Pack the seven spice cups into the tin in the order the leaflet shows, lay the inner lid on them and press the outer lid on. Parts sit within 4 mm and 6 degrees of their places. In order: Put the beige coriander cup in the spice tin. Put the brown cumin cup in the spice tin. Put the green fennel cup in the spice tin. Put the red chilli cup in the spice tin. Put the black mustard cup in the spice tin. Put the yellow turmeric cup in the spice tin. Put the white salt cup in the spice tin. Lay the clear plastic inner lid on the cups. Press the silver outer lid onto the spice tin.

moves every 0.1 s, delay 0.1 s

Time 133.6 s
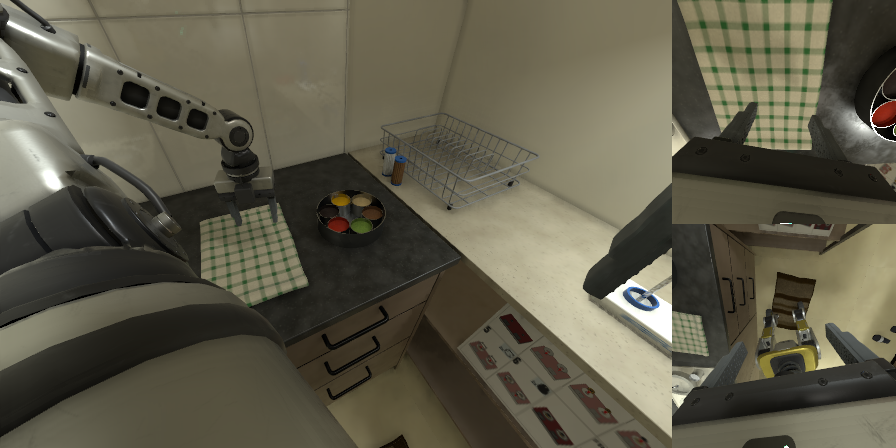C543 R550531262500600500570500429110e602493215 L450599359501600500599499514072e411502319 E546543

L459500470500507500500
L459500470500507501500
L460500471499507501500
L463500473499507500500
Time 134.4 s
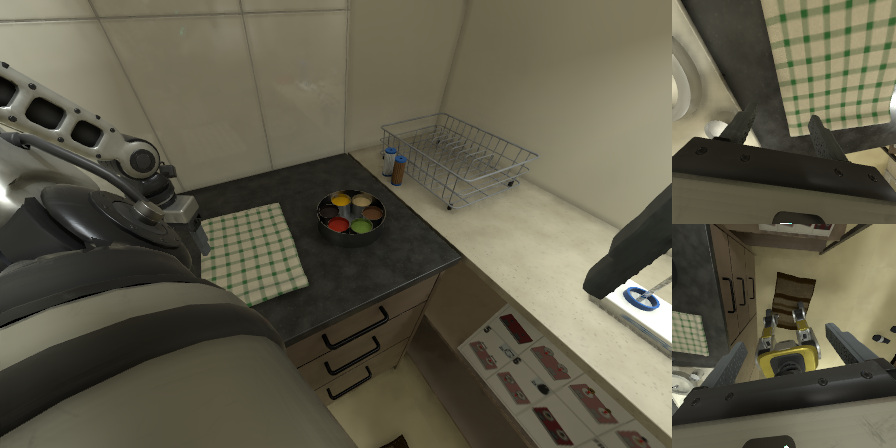C543 R550531262500600500570500429110e602493215 L420599337501600500600499495072e406486297 E546543

hold
L500500500500500501500
hold
L500500500
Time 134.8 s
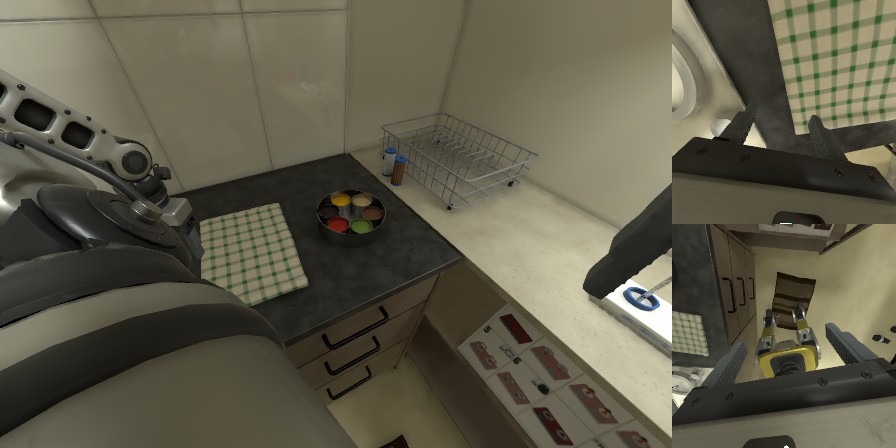C543 R550531262500600500570500429110e602493214 L418599336500600499600500494072e406486295 E546543

B500500502
B500500513
B500500531
L499500500 B500500548
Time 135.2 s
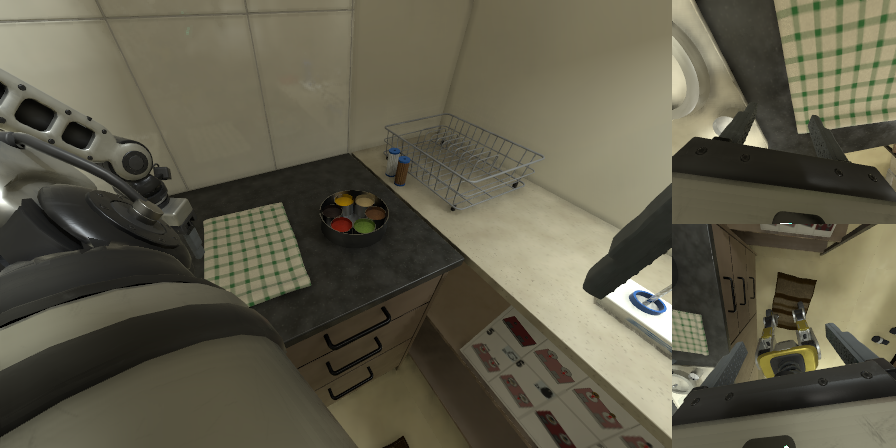C543 R550531262500600500570500429110e601493214 L418599336500600499600500494072e405486295 E546543

R499500501 B500500558
L499500499 B500500560
B500500554
B500500541
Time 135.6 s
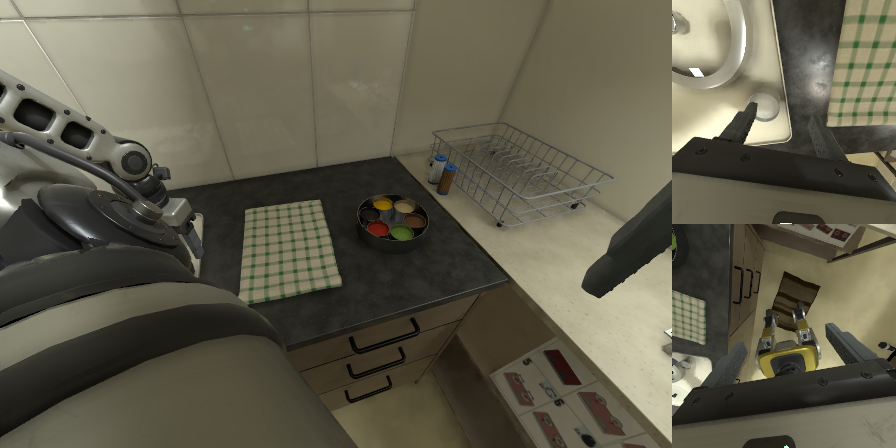C543 R550531262500600500570500429110e601493212 L418599335500600499600500494072e407486297 E546543

B500500524
L501500501
R501500499
hold
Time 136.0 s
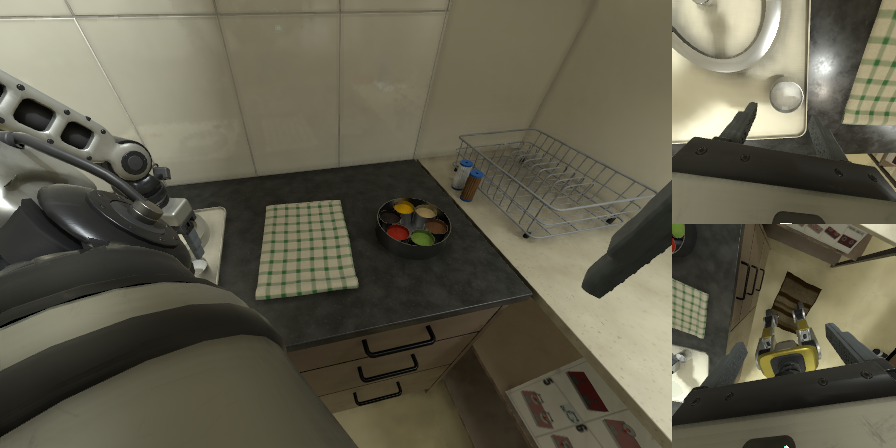C543 R550531262500600500570500429110e602493214 L418599336500600499600500494072e406486295 E546543

L500500500
hold
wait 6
L500503500
L500507501
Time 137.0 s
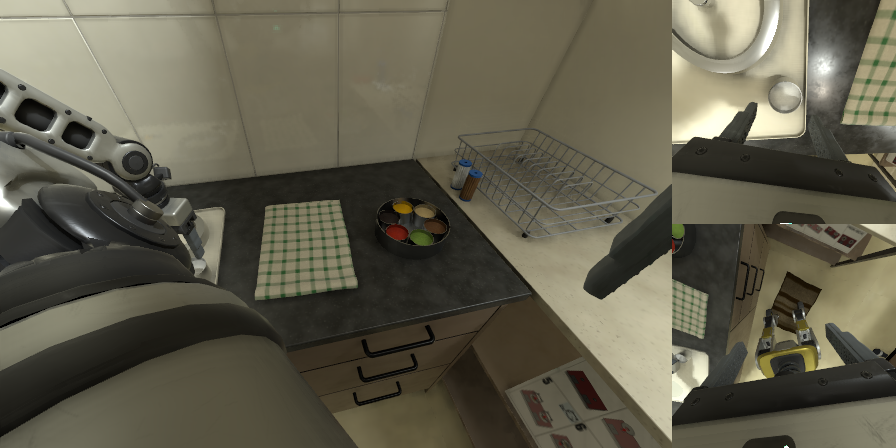C543 R550531262500600500570500429110e602493214 L418599336500600499600500494072e406486295 E546543

L500511501
L500513501501501500500
L501515502
L501516502
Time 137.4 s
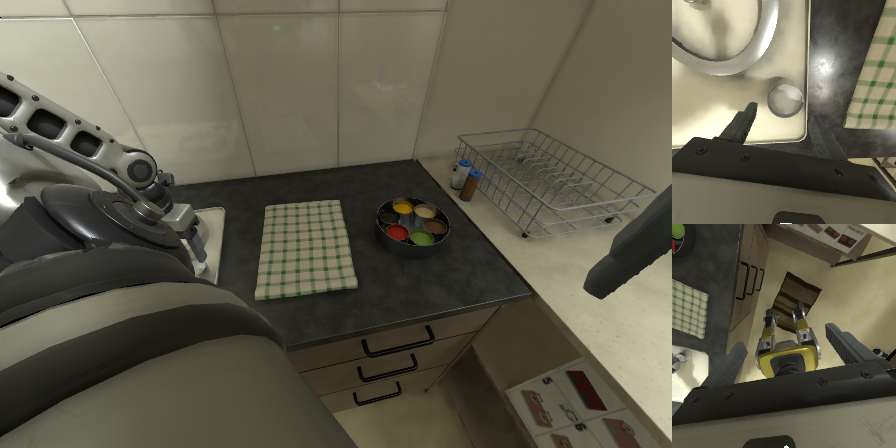C543 R550531262500600500570500429110e602493214 L418603336500600500600500494072e406488298 E546543

L501516501
L500514500
L500511500
L500508500
